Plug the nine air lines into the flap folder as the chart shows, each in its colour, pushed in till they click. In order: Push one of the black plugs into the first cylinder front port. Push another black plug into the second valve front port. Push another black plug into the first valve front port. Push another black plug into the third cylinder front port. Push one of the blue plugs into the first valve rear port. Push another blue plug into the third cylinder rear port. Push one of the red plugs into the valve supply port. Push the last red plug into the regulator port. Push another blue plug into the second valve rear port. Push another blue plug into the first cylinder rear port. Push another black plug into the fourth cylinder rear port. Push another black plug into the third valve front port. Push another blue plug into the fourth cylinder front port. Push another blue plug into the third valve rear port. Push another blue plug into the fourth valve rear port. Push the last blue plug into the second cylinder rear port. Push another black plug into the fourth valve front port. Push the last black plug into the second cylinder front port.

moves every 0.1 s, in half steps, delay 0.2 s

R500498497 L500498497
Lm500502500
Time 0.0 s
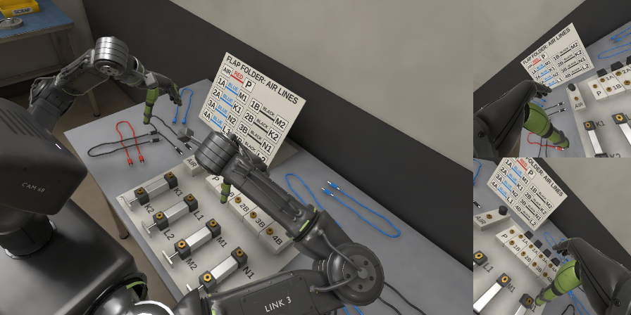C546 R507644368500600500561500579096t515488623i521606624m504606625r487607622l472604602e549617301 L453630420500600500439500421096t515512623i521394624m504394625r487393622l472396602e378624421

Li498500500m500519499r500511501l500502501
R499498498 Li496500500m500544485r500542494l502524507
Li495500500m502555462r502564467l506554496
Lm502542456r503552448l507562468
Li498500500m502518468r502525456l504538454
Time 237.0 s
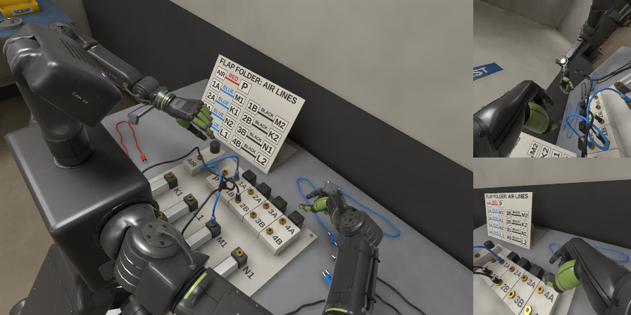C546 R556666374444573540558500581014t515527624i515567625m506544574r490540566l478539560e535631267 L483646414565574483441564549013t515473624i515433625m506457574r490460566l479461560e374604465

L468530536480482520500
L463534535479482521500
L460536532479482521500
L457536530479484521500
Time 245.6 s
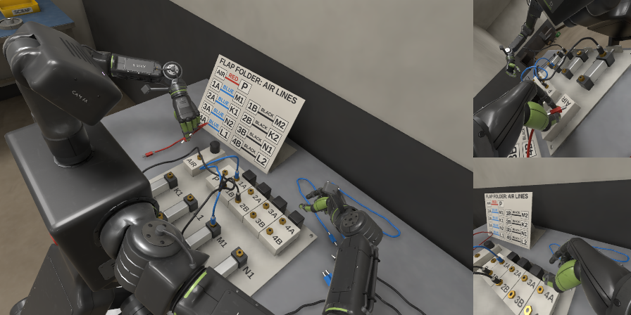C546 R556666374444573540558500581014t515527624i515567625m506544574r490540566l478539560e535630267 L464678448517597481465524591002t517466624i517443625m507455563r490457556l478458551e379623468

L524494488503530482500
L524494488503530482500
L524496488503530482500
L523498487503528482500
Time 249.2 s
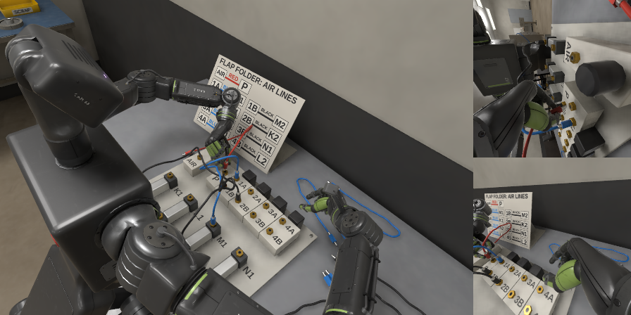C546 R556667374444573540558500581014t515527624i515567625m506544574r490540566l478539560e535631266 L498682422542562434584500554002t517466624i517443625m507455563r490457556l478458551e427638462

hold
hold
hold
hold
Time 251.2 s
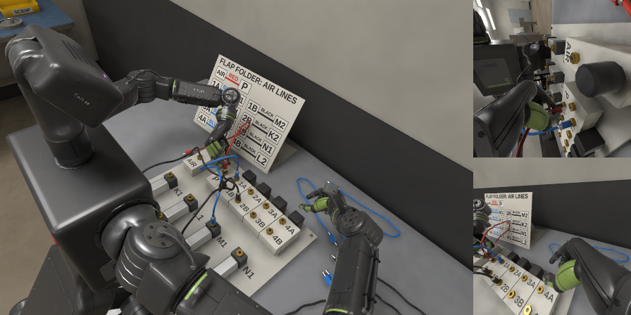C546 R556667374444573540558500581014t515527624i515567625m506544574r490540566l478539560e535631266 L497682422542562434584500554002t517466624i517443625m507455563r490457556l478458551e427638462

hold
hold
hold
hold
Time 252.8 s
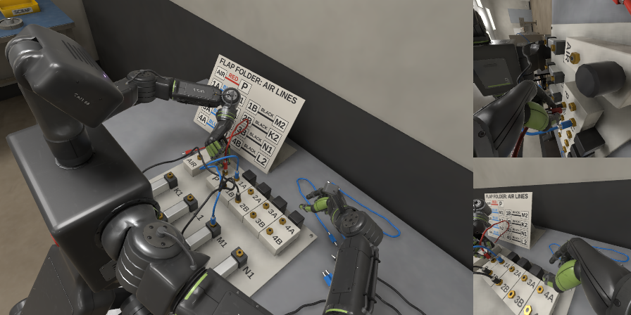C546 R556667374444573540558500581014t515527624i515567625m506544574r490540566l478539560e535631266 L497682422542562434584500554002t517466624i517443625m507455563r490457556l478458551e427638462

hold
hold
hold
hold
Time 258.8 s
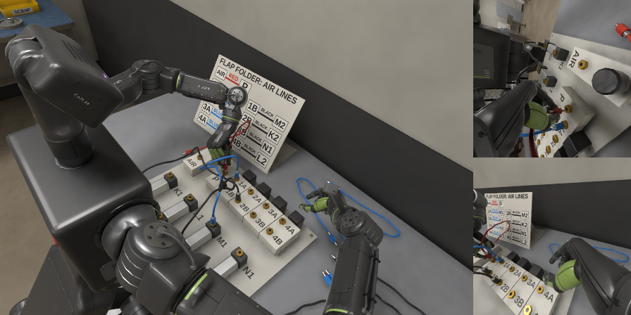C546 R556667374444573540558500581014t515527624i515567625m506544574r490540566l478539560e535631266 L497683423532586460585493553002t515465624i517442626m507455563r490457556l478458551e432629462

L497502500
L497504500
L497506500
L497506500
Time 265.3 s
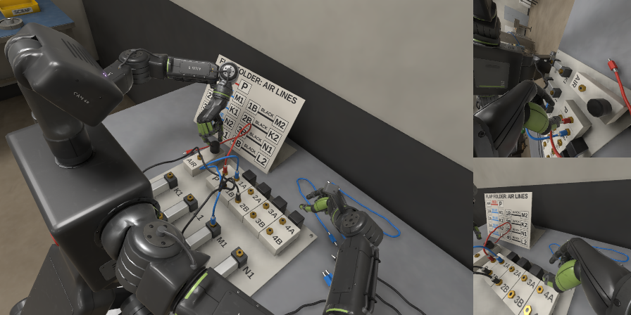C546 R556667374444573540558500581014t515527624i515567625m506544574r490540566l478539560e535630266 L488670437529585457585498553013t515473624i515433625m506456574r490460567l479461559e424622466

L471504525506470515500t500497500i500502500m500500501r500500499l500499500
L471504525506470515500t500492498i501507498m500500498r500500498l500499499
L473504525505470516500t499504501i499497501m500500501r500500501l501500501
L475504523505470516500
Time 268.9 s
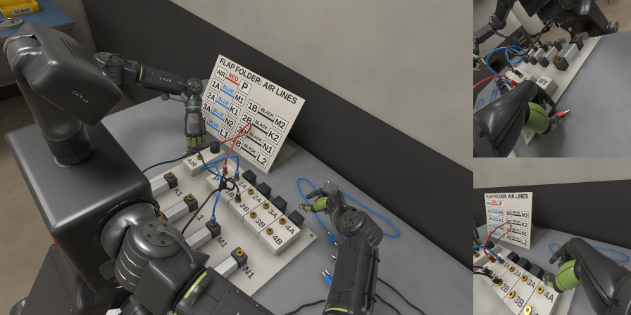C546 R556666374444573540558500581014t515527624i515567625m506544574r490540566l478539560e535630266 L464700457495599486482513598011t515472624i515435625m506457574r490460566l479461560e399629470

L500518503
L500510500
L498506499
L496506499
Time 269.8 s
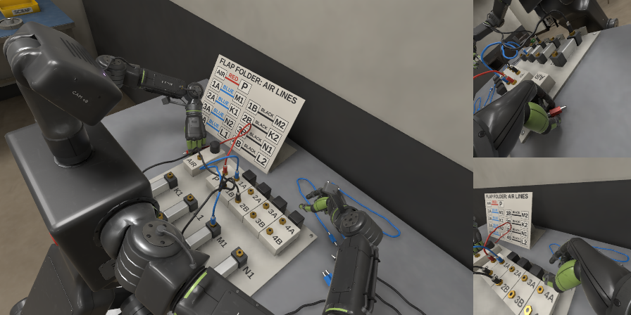C546 R556666374444573540558500581014t515527624i515567625m506544574r490540566l478539560e535630266 L464704457495599486482513598011t515472624i515435625m506457574r490460566l479461560e400631470

Lt500496500i500504500
Lt500497500i501504500
Lt500496500i501505500
Lt500498499i500503499
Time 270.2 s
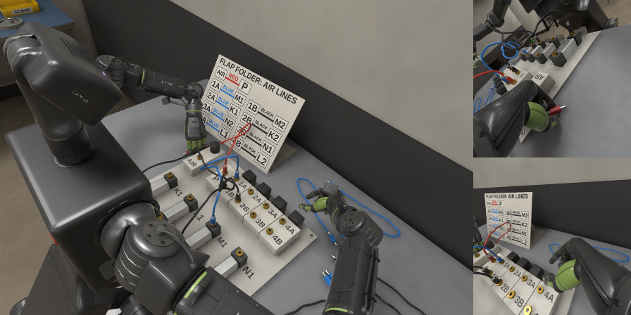C546 R556666374444573540558500581014t515527624i515567625m506544574r490540566l478539560e535630266 L464704457495599486482513598004t515467624i515439625m506457574r490460566l479461560e400631470

Lt501494498i501506498m500500498r500500498l500500498
Lt501490496i501510496m500500497r500500497
Lt501489496l501500497
Lt501489497i502510497m500500497r500500497
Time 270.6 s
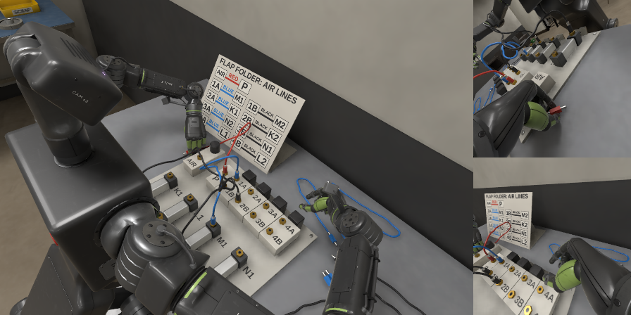C546 R556666374444573540558500581014t515527624i515567625m506544574r490540566l478539560e535630266 L464704457495599486482513598002t515466624i516441625m506456574r490460566l479461559e400631470

Lm500500497r500500497l501500498
Lm500500497l500500498
Li501511496m500500497r500500497l500500498
hold
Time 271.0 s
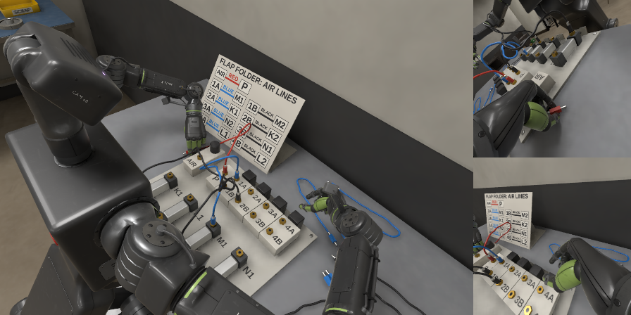C546 R556666374444573540558500581014t515527624i515567625m506544574r490540566l478539560e535630266 L464704457495599486482513598001t515465624i516441625m506456570r490460562l479461556e400631470

Lm500500497r500499497l500499498
hold
Lm500500497r500499498l500499498
L491498498504504505500
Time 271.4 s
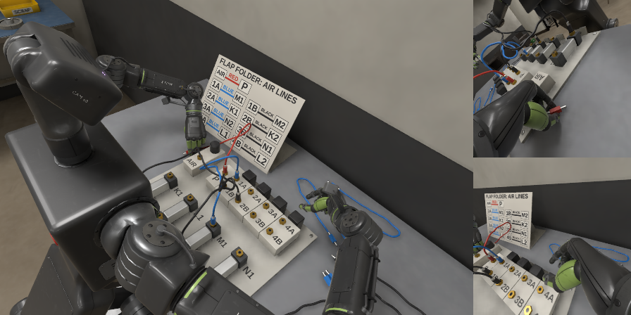C546 R556666374444573540558500581014t515527624i515567625m506544574r490540566l478539560e535630266 L464704457495599486482513598001t515465624i516442625m507456567r490459559l479460553e400631470

L476498499508510516500m500499498r500499498l500499498
L466500499512516524500
L463500499512518527500
L466498499512518527500m500500499r499499499
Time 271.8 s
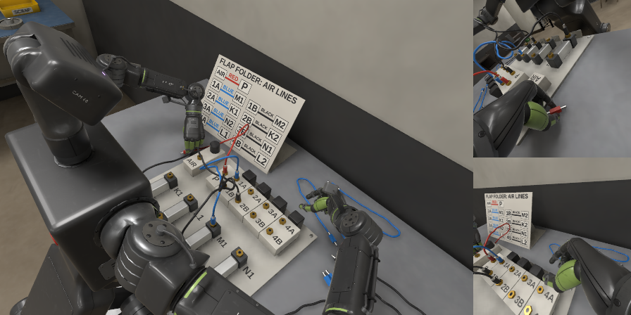C546 R556666374444573540558500581014t515527624i515567625m506544574r490540566l478539560e535630266 L460705458486599490486508599002t515465624i516442625m507455564r490459557l478459551e401630470

L469500501509518527500e537488498
L473500502505518529500
L475500503503518530500
L476500502503518530500
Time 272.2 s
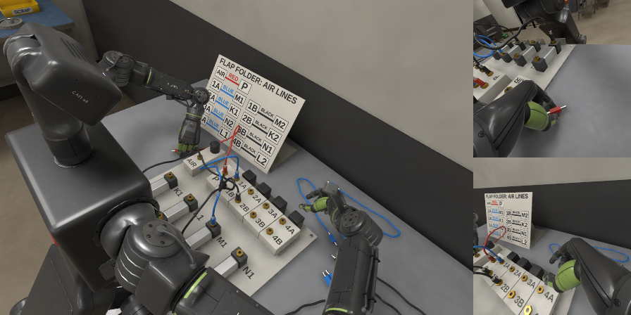C546 R556667374444573540558500581014t515527624i515567625m506544574r490540566l478539560e535630266 L452705458466594501500499600002t515465624i516442625m507455563r490458556l478458551e407628470

L474502501503518530500
L474502501503518530500
L473502502503518530500
L479500501501514521500
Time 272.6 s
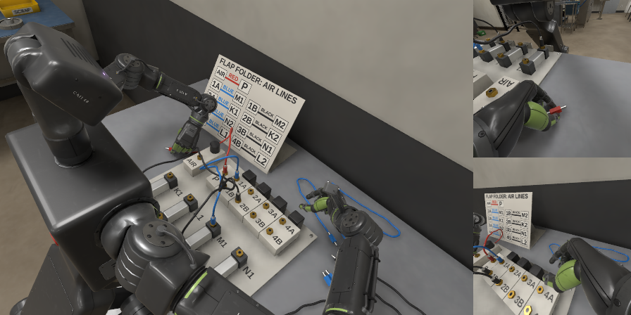C546 R556666374444573540558500581014t515527624i515567625m506544574r490540566l478539560e535630266 L447705459446584509514498599002t515465624i516442625m507455563r490458556l478458551e415628468

hold
L494500501500502503500
L497500500
hold
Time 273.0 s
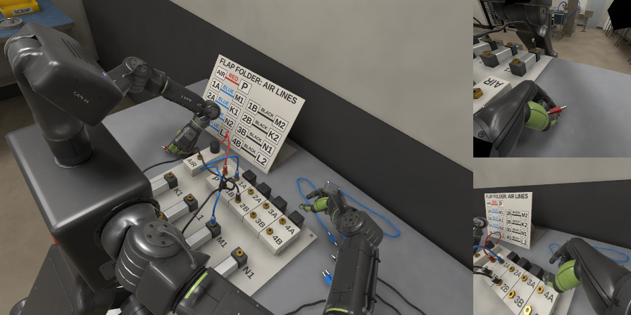C546 R556666374444573540558500581014t515527624i515567625m506544574r490540566l478539560e535630266 L443705460437577514522500598002t515465624i516442625m507455563r490458556l478458551e421630466

hold
L498498499
hold
Lt502483494i503516494m500500501r500500501l500500501
Lt503473488i505525488
L498494499t504469485i506529485
L498482499r500499499
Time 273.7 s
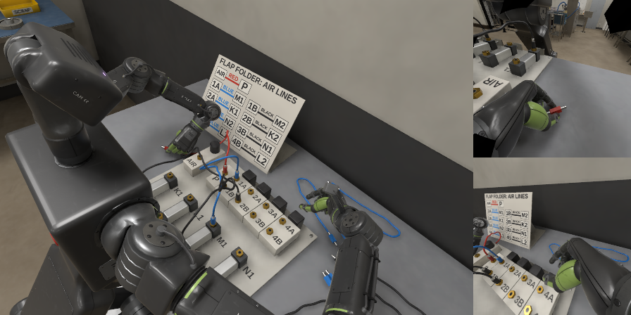C546 R556666374444573540558500581014t515527624i515567625m506544574r490540566l478539560e535630266 L443705460437576514522500598002t515465624i516442625m507455563r490458556l478458551e421630466

L498468499499500494500t504470486i506530485m500500499l501500499
L498456499496502482500
L498450496491502473500
L498450496489502469500
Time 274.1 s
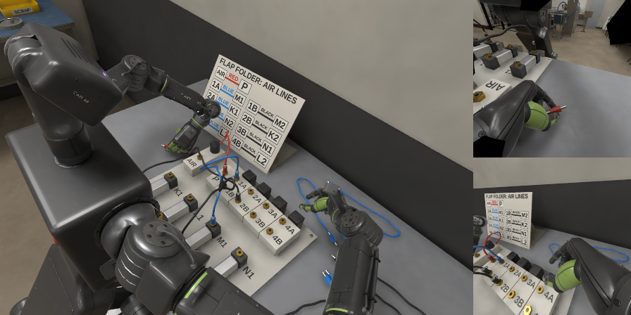C546 R556667374444573540558500581014t515527624i515567625m506544574r490540566l478539560e535630266 L443702459438577514522500598000t516464624i516442625m507455564r490457556l478458551e419628467

L501454496490502467500
L506464492488502466500
L510474487487502467500
L513480487490502467500
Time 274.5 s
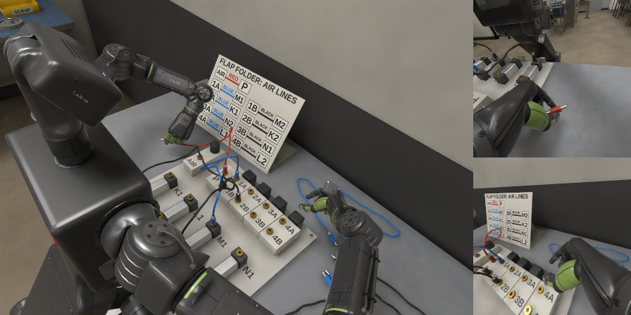C546 R556666374444573540558500581014t515527624i515567625m506544574r490540566l478539560e535630266 L445692458458590510524501597000t516464624i516442625m507455563r490457556l478458551e407621470

L513480487490502467500
L513478487490504467500
L513478487490504467500
L513478487490502467500
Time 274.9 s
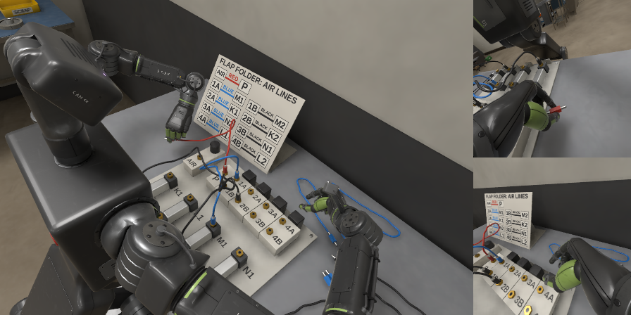C546 R556667374444573540558500581014t515527624i515567625m506544574r490540566l478539560e535630266 L448687456482598502526503597000t516464624i516442625m507455563r490457556l478458551e397619470

L513480487487502467500
L513480487487504467500
L513484487490504467500
L514488485490502467500
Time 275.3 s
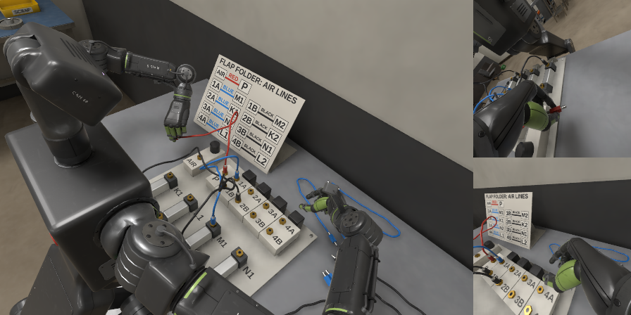C546 R556666374444573540558500581014t515527624i515567625m506544574r490540566l478539560e535630266 L453683452507600494529503596000t516464624i516442625m507455563r490457556l478458551e389619470

L515492487490502467500
L515496487490502467500
L515496487488502466500
L514498488488502466500
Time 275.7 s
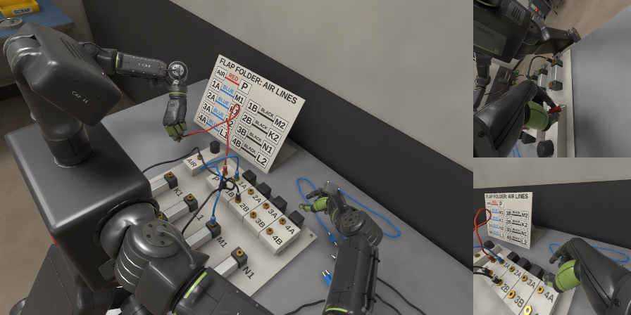C546 R556666374444573540558500581014t515527624i515567625m506544574r490540566l478539560e535630267 L457680449530594486532503595000t516464624i516442625m507455563r490457556l478458551e382621469

L517498488490504467500
L517498488490504467500
L515498487490502467500
L515500487490502467500
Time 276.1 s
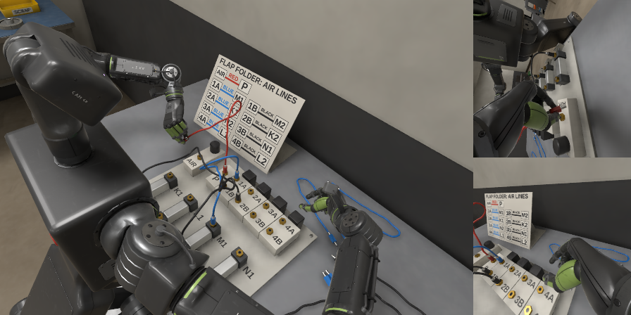C546 R556666374444573540558500581014t515527624i515567625m506544574r490540566l478539560e535630267 L463679446555580477535502594000t516464624i516442625m507455563r490457556l478458551e376625468

L518500486489502464500e492510497
L518500486489502464500
L515500487492502471500
L514504488495502486500
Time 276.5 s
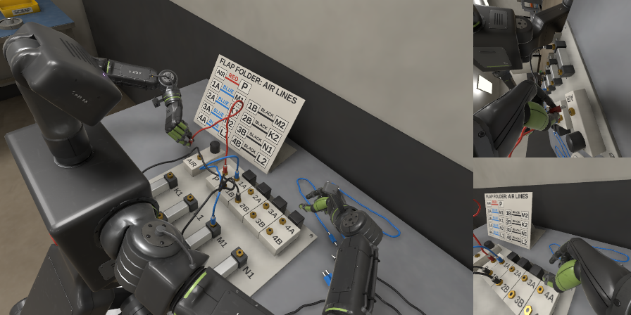C546 R556666374444573540558500581014t515527624i515567625m506544574r490540566l478539560e535630267 L467679443571564471537501593000t516464624i516442625m507455563r490457556l478458551e374627467

L513508490
L513510490
L513510490
L513508490
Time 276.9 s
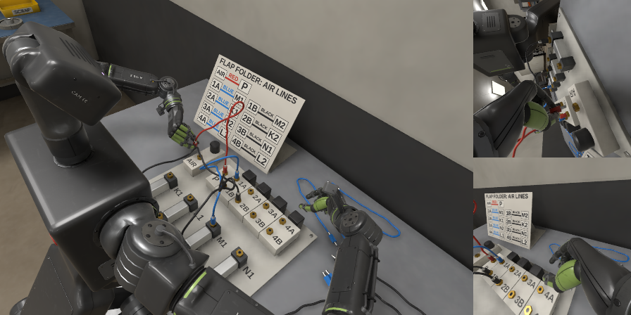C546 R556666374444573540558500581014t515527624i515567625m506544574r490540566l478539560e535630267 L471680441578554468538500592000t516464624i516442625m507455563r490457556l478458551e375629467

L510506493
L505504496
hold
hold
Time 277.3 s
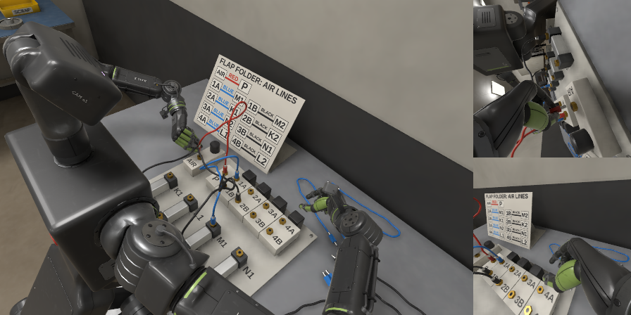C546 R556666374444573540558500581014t515527624i515567625m506544574r490540566l478539560e535630267 L474682439578554468538500592000t516464624i516442625m507455563r490457556l478458551e378630467

hold
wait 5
L498498499500500497500
L497502500496500489500
L496508505492500484500
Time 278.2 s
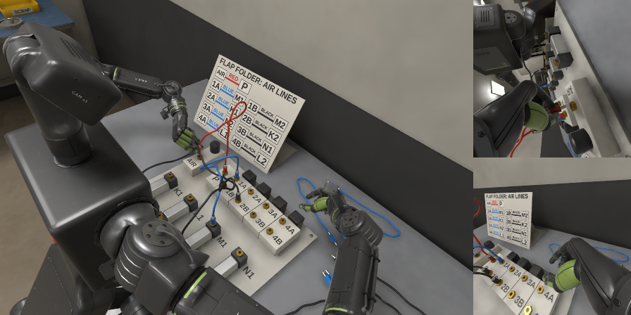C546 R556666374444573540558500581014t515527624i515567625m506544574r490540566l478539560e535630267 L474682439578554468538500592000t516464624i516442625m507455563r490457556l478458551e378631467

L498510506489500482500
L499508504489500482500
L499506502494500488500
hold
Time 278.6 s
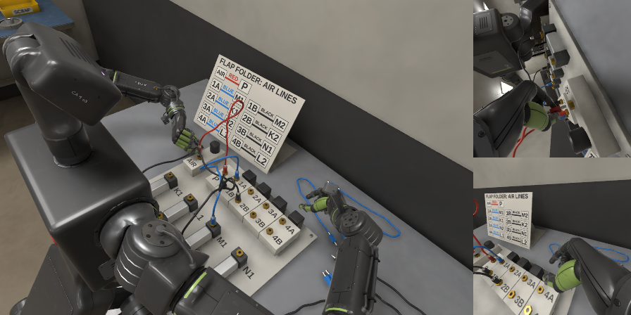C546 R556666374444573540558500581014t515527624i515567625m506544574r490540566l478539560e535630267 L474684440584542465538501592000t516464624i516442625m507455563r490457556l478458551e377633467

L498498499
hold
hold
hold
hold
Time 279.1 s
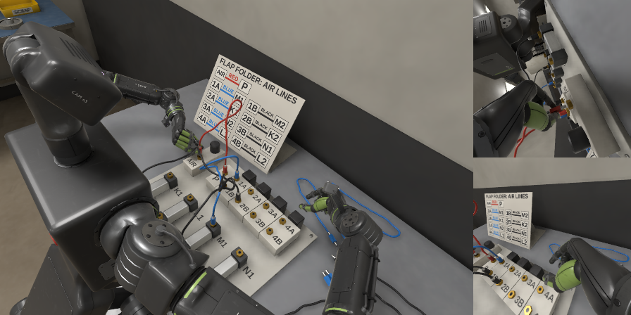C546 R556666374444573540558500581014t515527624i515567625m506544574r490540566l478539560e535630267 L474684440585539464538501592000t516464624i516442625m507455563r490457556l478458551e377635466

L496498499
hold
L497502498
L498506499
L498506499
L498506499
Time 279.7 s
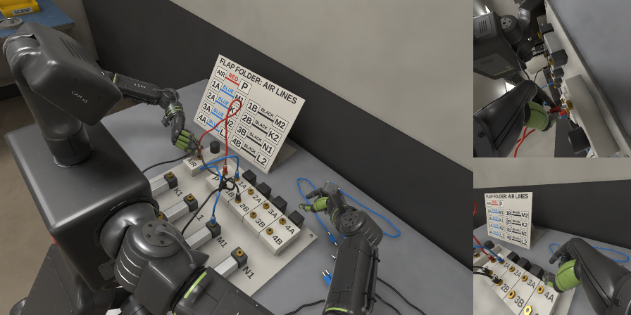C546 R556666374444573540558500581014t515527624i515567625m506544574r490540566l478539560e535630267 L474685440585539464538501592000t516464624i516442625m507455563r490457556l478458551e377635466

L498508499
L497508500
hold
hold
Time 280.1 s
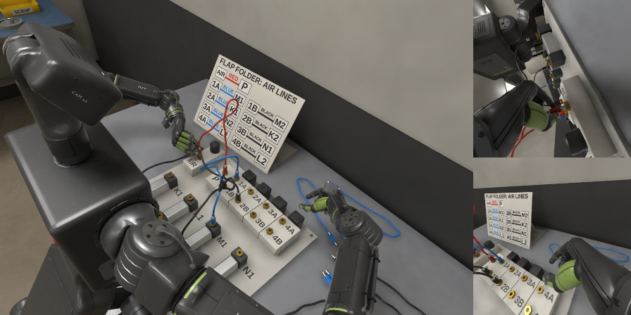C546 R556666374444573540558500581014t515527624i515567625m506544574r490540566l478539560e535630267 L474686440585539464538501592000t515464624i516442625m507455563r490457556l478458551e377636466

hold
hold
L498502499501500508500
L500502500503500515500
L500504500504500518500
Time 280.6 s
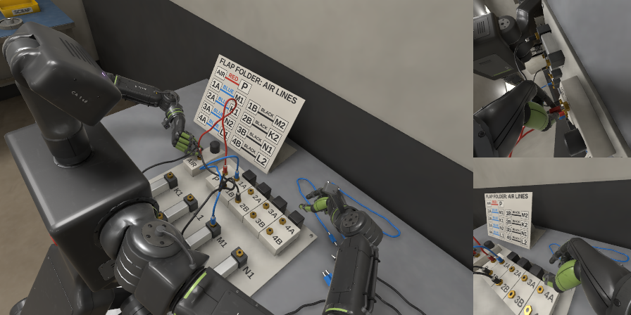C546 R556666374444573540558500581014t515527624i515567625m506544574r490540566l478539560e535630267 L474687440585538464538501592000t515464624i516442625m507455563r490457556l478458551e377636466

L500506500505502519500
L499508502505502519500
L498512503504500518500
L496516502500500513500
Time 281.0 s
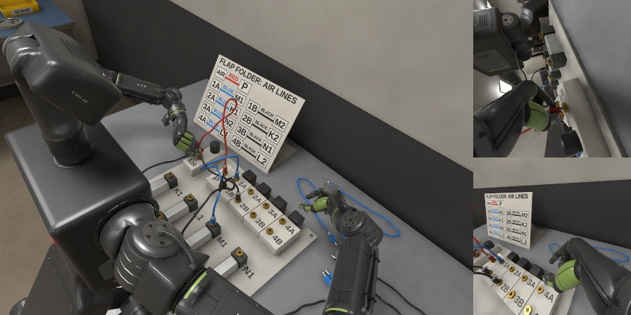C546 R556666374444573540558500581014t515527624i515567625m506544574r490540566l478539560e535630267 L474687440579549465539504592000t514463624i516442625m507455563r490457556l478458551e380634467

L496520502500500507500t507472487i506531484
L495522504498500506500
L496522502t510472487
L496518502
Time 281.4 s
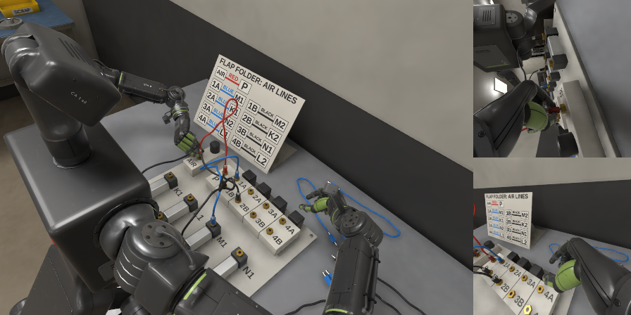C546 R556666373444573540558500581014t515527624i515567625m506544574r490540566l478539560e535630267 L474689440575556465539507592000t511463623i516441625m507455563r490457556l478458551e382634468

hold
L496516502500500503500t508471487
hold
hold
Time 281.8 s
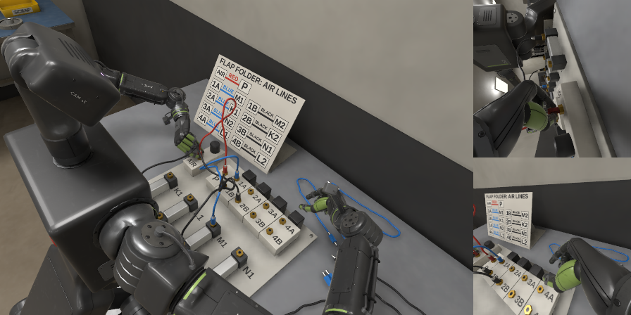C546 R556666374444573540558500581014t515527624i515567625m506544574r490540566l478539560e535630267 L474690440575556464539508592000t511463623i516441625m507455563r490457556l478458551e383634468

L497506500
L497500500
L497494500
L497492500
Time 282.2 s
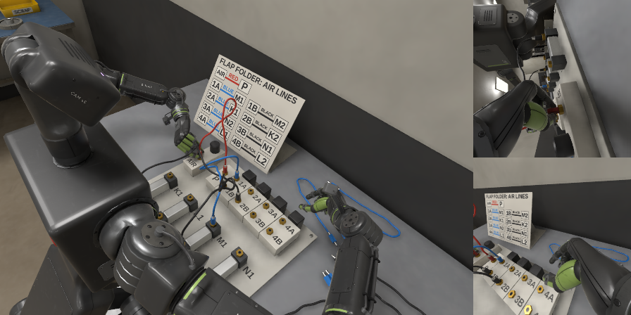C546 R556666374444573540558500581014t515527624i515567625m506544574r490540566l478539560e535630267 L474690440574556464539509592000t510462623i516441625m507455563r490457556l478458551e383635468

L497492500
hold
hold
L497496500t504478491i503524490
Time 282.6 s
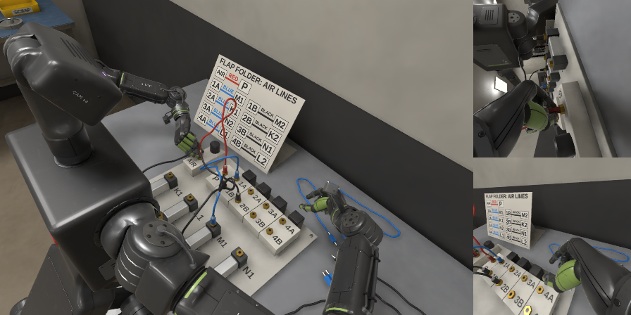C546 R556667374444573540558500581014t515527624i515567625m506544574r490540566l478539560e535630267 L474689440574557464539509592000t512463623i517441625m507455563r490457556l478458551e383634468

L497498500t501492497i501508497
Lt500501500i499499500
L493498502t500503500i499497500
L481488508t500505500i499496500
L466476515t502509500i499494499m500501505r500502504l500501504
L454462518t502507501i498495499m500502507r500501504l500501503
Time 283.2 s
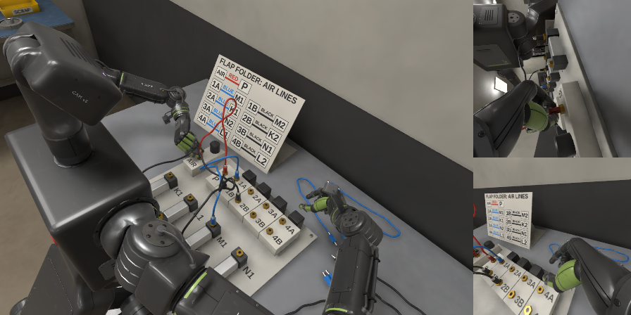C546 R556666374444573540558500581014t515527624i515567625m506544574r490540566l478539560e535630266 L474689440574557464538508592003t512465623i517439626m507455563r490457556l478458551e382634468

L449450521t502504501i499497500m500501509r500502507l501502506
L446442524i499500500m500500503l500500503
L447440520502500501500t501500500m500500502r500500504l500500503
L448436496506498509500m499500502r500500502l500500502
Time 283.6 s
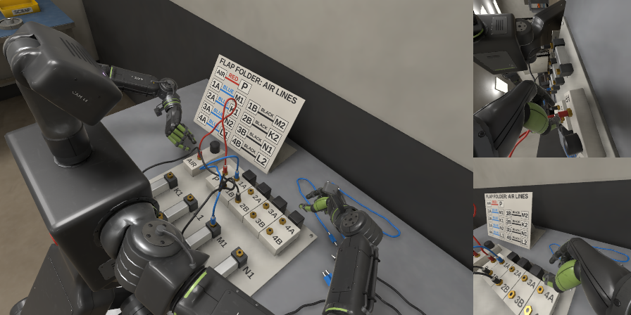C546 R556666374444573540558500581014t515527624i515567625m506544574r490540566l478539560e535630267 L465681444574557464538508592013t514473624i515433625m507457570r490459560l478460554e373630466

L450434470512498517500r500500502
L453432459516498522500m500500502
L453432459517496523500m500499502r500500502l500500501
L453434459517496523500
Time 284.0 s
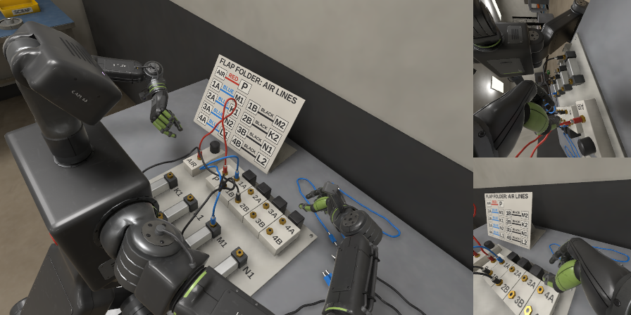C546 R556666374444573540558500581014t515527624i515567625m506544574r490540566l478539560e535630267 L454668444570563468537506593012t515473624i515433625m506457572r490459564l478460558e361624462

L455440463514498521500
L470464477507498513500l501501501
L489486492
hold
